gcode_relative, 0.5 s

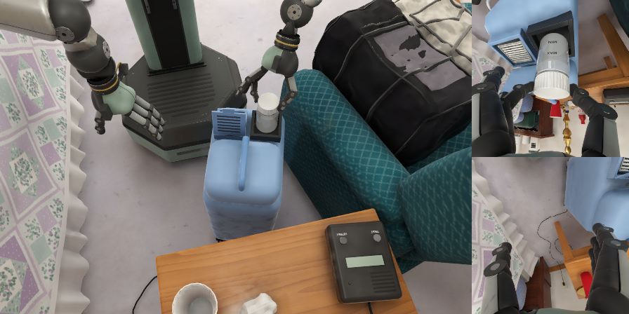R 480 -119 157, 14 4 -99, 25 96 7, 126, tips 0 -75 145, 23 74 147, 0 74 147, -23 74 147. L 445 241 111, 44 -35 -83, 63 78 0, 50, tips 0 37 145, 23 -78 145, 0 -31 146, -23 -78 145. Camera 966 53 879, -44 8 -90, 21 98 -2

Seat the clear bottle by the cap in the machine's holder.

T2 G91 G1 X0.0 Y-0.4 Z-18.4 A0.0 B0.0 C0.0 S35.3
